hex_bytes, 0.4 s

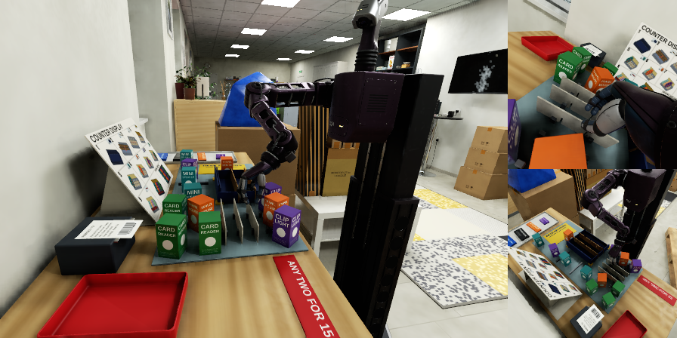R 6 303 648, -2 96 -27, -98 -6 -17, 16, tips 13 25 105, 20 53 106, 5 54 105, -9 33 55, -18 32 50. Base. Camera 386, 1 30 95, 100 -4 0

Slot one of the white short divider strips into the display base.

7A07E4945800800800CD4800800800800800800800800800800800800800800800800800800
